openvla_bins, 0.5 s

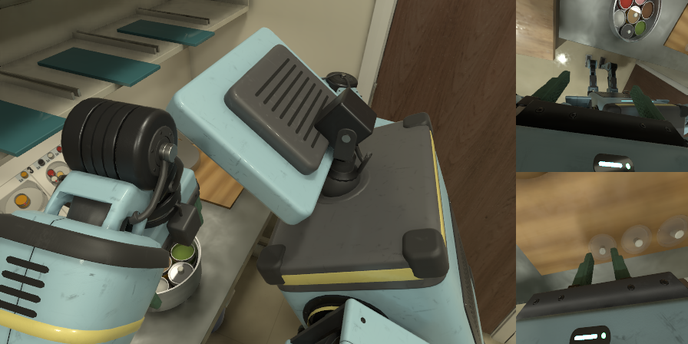R -51 -43 1115, -4 78 63, 38 -57 73, 32. L -108 109 459, 2 64 77, 33 -73 60, 110. Base. Camera 1582, 4 -78 -63

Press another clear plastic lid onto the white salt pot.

127 137 136 128 128 128 73 128 128 128 128 128 128 255 128 128 128
